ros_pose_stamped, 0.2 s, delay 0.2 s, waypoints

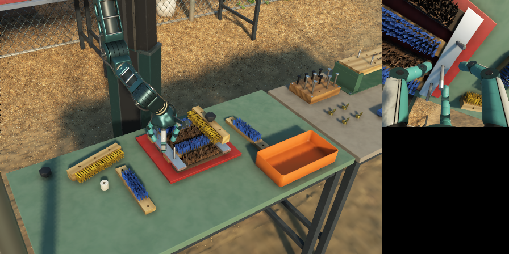R 241 335 75, 0 0 -100, 82 -57 0, 63, tips 0 -40 153, 35 20 153, -34 20 152. Base. Camera 1284 863 1044, -74 -30 -61, -40 92 4
pose: {position: {x: 0.2411, y: 0.3346, z: 0.0751}, orientation: {x: 0.885, y: 0.465, z: -0.001, w: 0.001}}
gripper: {position: 0.0632}
thumb: {thumb_x: 0.0000, thumb_y: -0.0399, thumb_z: 0.1527}
index: {index_x: 0.0347, index_y: 0.0201, index_z: 0.1526}
middle: {middle_x: -0.0343, middle_y: 0.0198, middle_z: 0.1523}
base: {forward: 0.0000, left: 0.0000, turn_left: 0.000}

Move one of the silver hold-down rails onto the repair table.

pose: {position: {x: 0.2407, y: 0.3354, z: 0.0558}, orientation: {x: 0.885, y: 0.465, z: -0.001, w: 0.000}}
gripper: {position: 0.0628}
thumb: {thumb_x: 0.0000, thumb_y: -0.0395, thumb_z: 0.1524}
index: {index_x: 0.0344, index_y: 0.0199, index_z: 0.1522}
middle: {middle_x: -0.0345, middle_y: 0.0200, middle_z: 0.1518}
base: {forward: 0.0003, left: 0.0007, turn_left: 0.000}
